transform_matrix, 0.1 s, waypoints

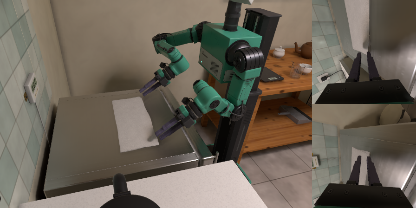R 455 -24 36, 80 -5 -60, -60 -3 -80, 17. L 461 305 36, 80 -1 -60, -60 1 -80, 17. Camera 658 911 598, -23 -80 -55, -96 26 2
right matrix: -0.022 -0.603 0.797 0.455 -0.999 -0.026 -0.047 -0.024 0.049 -0.797 -0.602 0.036; gripper: 0.017
left matrix: -0.008 -0.605 0.796 0.461 -1.000 0.006 -0.006 0.305 -0.001 -0.796 -0.605 0.036; gripper: 0.017

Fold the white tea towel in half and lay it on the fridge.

right matrix: -0.021 -0.598 0.801 0.445 -0.999 -0.026 -0.046 -0.021 0.049 -0.801 -0.597 0.056; gripper: 0.029
left matrix: 0.002 -0.606 0.795 0.451 -1.000 0.000 0.002 0.307 -0.002 -0.795 -0.606 0.056; gripper: 0.030
